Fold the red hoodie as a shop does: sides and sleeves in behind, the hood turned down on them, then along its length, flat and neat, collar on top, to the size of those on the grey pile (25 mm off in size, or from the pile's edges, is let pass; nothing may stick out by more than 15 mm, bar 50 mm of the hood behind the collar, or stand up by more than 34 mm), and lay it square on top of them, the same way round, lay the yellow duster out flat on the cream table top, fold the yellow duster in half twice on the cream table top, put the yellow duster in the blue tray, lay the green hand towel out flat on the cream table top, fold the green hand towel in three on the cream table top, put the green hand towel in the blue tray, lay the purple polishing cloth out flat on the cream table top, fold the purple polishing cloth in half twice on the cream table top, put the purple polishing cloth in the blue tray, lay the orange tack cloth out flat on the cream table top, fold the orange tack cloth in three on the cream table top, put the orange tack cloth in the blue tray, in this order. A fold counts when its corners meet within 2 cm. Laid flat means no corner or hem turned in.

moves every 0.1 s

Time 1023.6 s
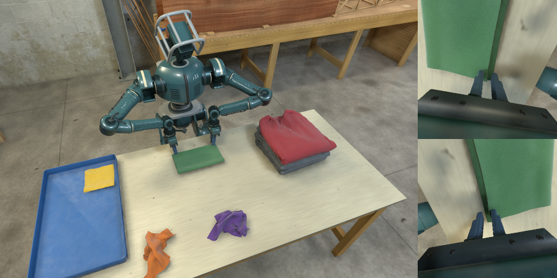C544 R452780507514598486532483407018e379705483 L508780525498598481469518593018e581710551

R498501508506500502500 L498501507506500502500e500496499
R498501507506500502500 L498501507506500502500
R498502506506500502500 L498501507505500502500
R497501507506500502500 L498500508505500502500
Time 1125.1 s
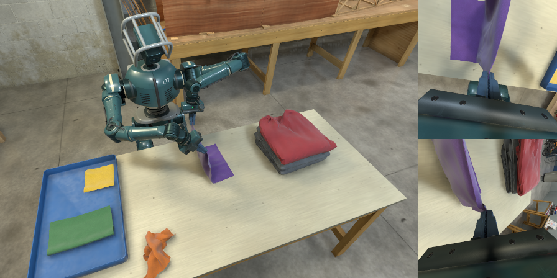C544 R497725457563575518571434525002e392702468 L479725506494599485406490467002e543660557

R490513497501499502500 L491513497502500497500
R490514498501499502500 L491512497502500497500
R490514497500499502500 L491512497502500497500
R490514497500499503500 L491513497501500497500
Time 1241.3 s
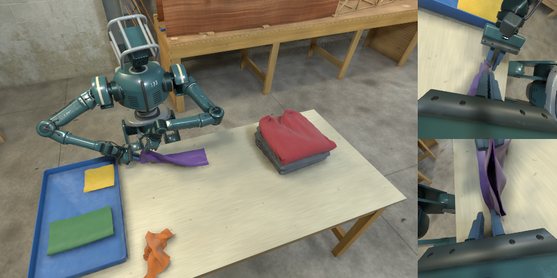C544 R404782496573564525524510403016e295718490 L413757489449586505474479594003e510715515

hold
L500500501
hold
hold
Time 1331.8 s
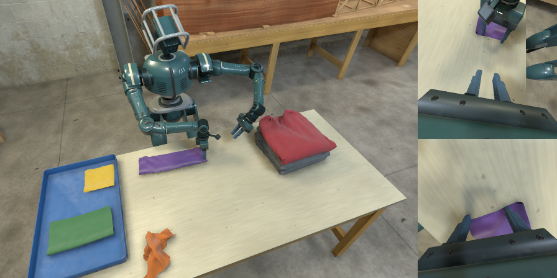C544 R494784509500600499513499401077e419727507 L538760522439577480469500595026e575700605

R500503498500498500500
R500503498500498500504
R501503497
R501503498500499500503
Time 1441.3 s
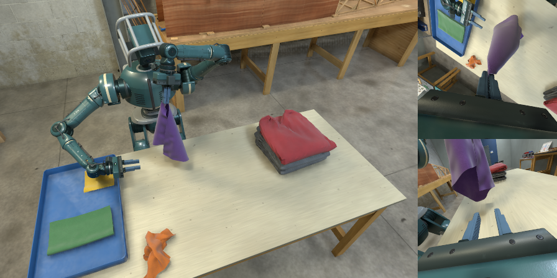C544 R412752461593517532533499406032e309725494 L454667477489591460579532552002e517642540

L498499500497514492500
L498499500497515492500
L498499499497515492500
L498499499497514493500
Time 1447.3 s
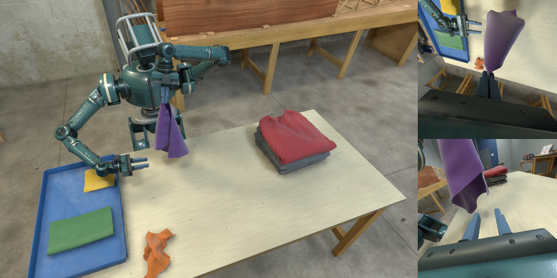C544 R425750463593514533533500406032e316729490 L452667477491590457596519521002e517643538

R542490506501500497500
R539490505501500498500e524505486
R523494502501500499500
R507498501
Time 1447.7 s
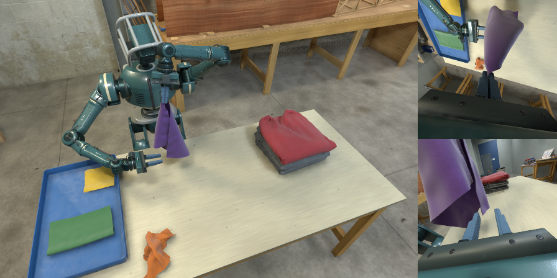C544 R441746465594511534534500406032e325731485 L453666477491590457596519521002e517642538

R500500500
R499500500
hold
hold
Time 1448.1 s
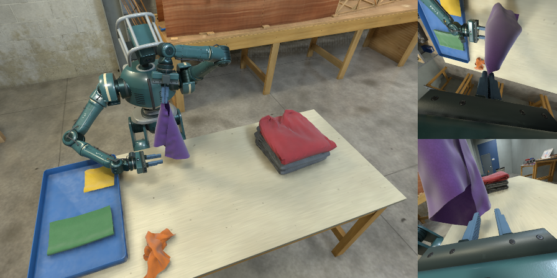C544 R441746465594511533533500406032e325731485 L452667477491590457596519521002e517642538

hold
hold
hold
hold
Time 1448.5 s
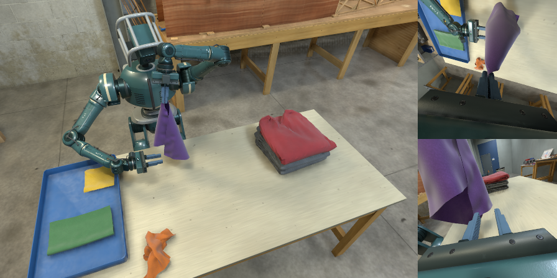C544 R441746465594511533534500406032e325731485 L452666477491590457596519521002e517642538

hold
hold
hold
hold
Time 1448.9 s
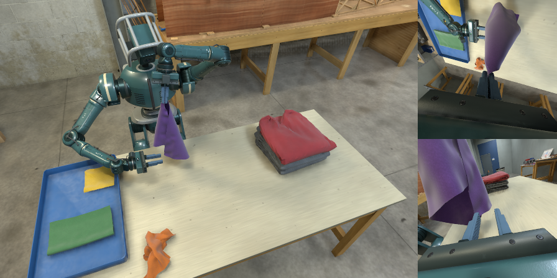C544 R441746465594511533533500406032e325731485 L452666477491590457596519521002e517642538

hold
hold
hold
hold
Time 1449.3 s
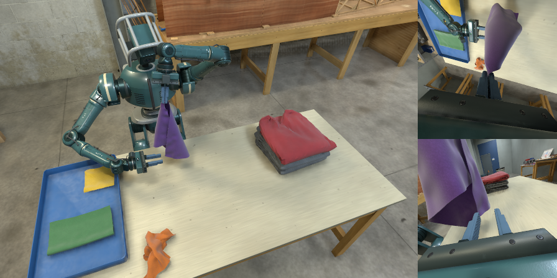C544 R441746465594511533533500406032e325731485 L452666477491590457596519521002e517642538

hold
hold
hold
hold
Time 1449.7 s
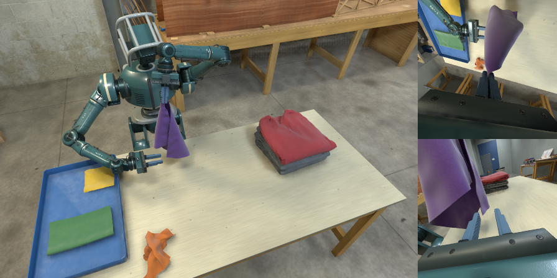C544 R441746465594511533533500406032e325731485 L452666477491590457596519521002e517642538

hold
hold
hold
hold
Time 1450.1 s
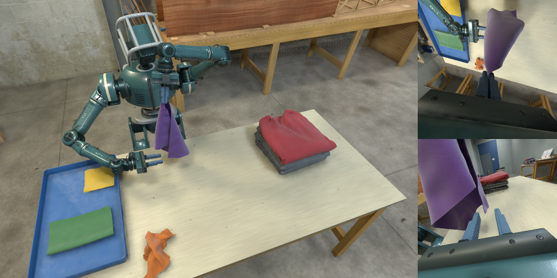C544 R441746465594511533533500406032e325731485 L452666477491590457596519521002e517642538

hold
hold
hold
hold
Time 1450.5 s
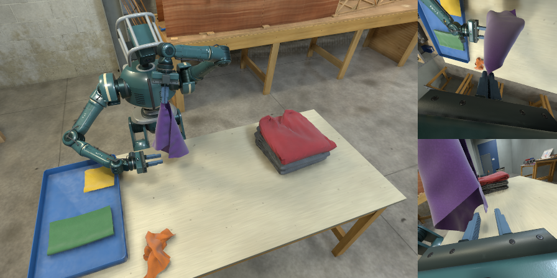C544 R441746465594511533534500406032e325731485 L452666477491590457596519521002e517642538

hold
hold
R509502503500500500514
R518503507
R521504508500501499500
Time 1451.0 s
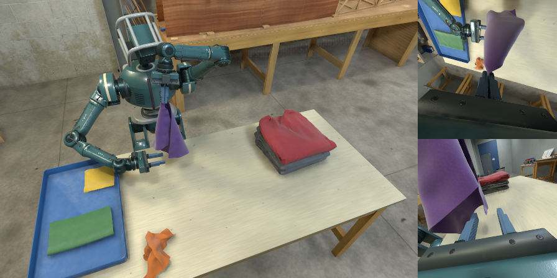C544 R445746466594510533534500406046e328733484 L452666477491590457596519521002e517642538

R520504508
R518504508
R517503508
R511501505
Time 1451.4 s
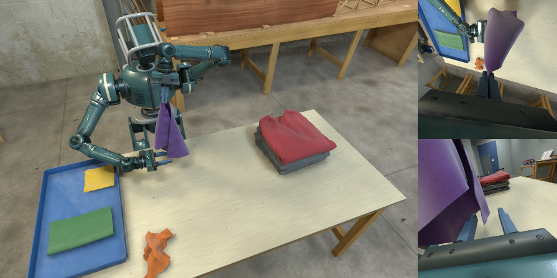C544 R453748470594510533533500406046e333736483 L452666477491590457596519521002e517642538

hold
hold
R499500500500500500460
R500500500500500500460
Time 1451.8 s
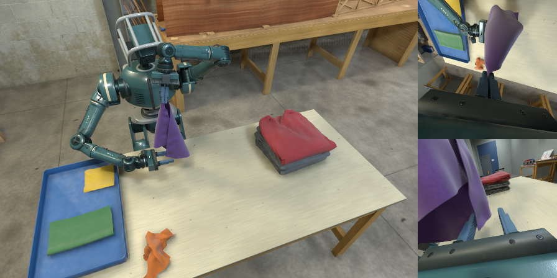C544 R454748471594510532533500405043e334736483 L452666477491590457596519521002e517642538

R500500500500500500460
R500500500500500500466
hold
hold
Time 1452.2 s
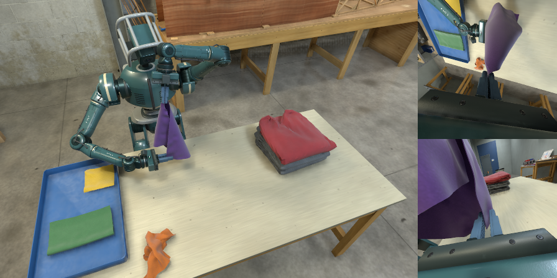C544 R454748471594510532533500405007e334736483 L452666477491590457596519521002e517642538

hold
hold
hold
hold
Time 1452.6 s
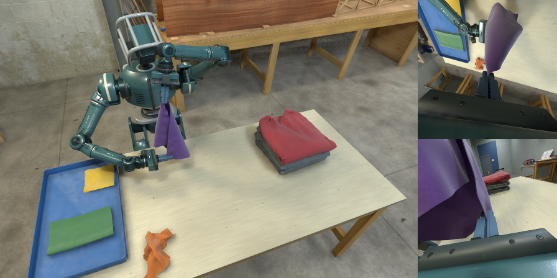C544 R454748471594510533533500405002e334736483 L452666477491590457596519521002e517642538

hold
hold
hold
hold
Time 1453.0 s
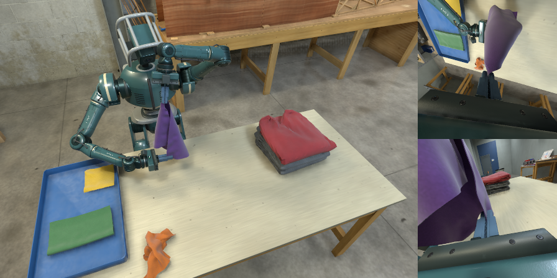C544 R454748471594510533533500405002e334736483 L452666477491590457596519521002e517642538

hold
hold
hold
hold
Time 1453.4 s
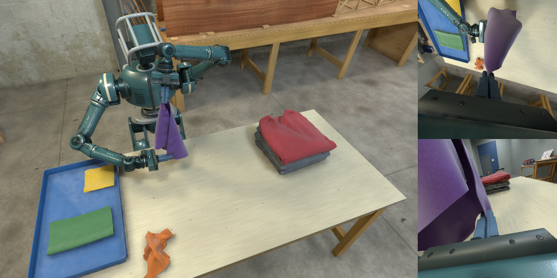C544 R454748471594510533533500405002e334736483 L452666477491590457596519521002e517642538

hold
hold
hold
hold
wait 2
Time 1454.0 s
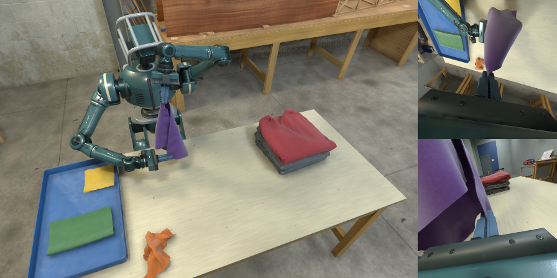C544 R454748471594510533533500405002e334736483 L452666477491590457596519521002e517642538

hold
hold
hold
hold
